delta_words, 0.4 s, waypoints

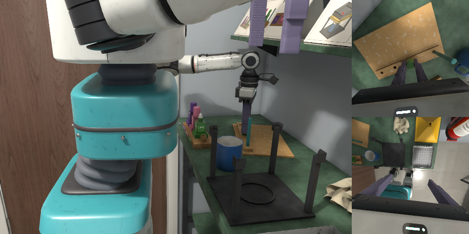R 150 27 458, 0 100 0, 6 0 -100, 128. L 265 378 996, 1 100 0, -36 0 -93, 27. Base. Camera 427, 0 32 95, 100 -1 0

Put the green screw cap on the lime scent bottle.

R right 0 tipaway 0 L left 51 up 13 tipaway 0 close 8 B500500500
